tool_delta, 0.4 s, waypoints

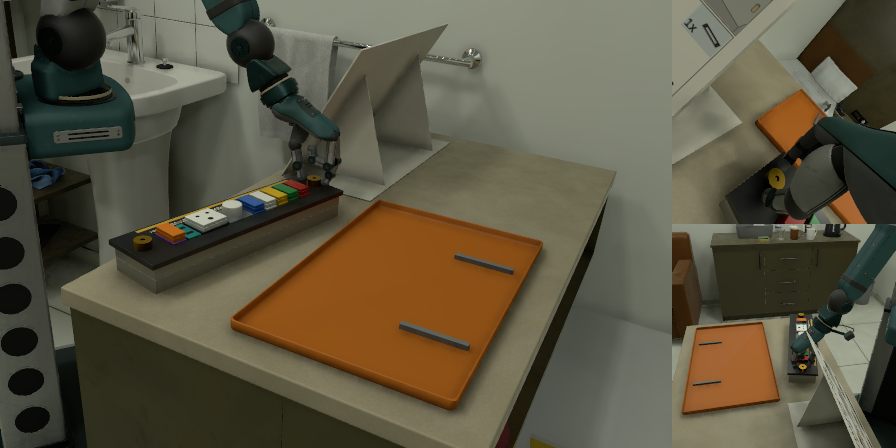R -11 411 1055, 0 100 0, 94 0 -35, 15, tips 15 26 124, 15 67 125, 6 45 69. Base. Camera 475, 3 43 90, 100 -6 0

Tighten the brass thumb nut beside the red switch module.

R501500499500500500488t484509500i516492500m500500500 B500500500
